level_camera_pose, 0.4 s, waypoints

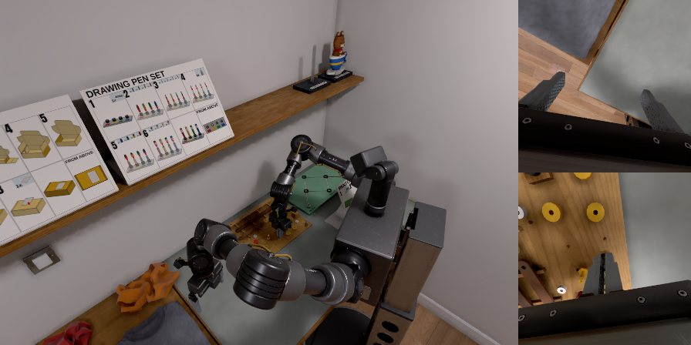R 61 1141 1013, 0 100 0, 68 0 -73, 4. L -197 891 545, 0 100 0, 49 0 87, 110. Base. Camera 1201, -2 59 80, 100 4 0
R515785503500600500568500427004 L451723386500600500549500587110 B500500500

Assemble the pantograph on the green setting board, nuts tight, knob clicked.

R524770521500600500568500426000
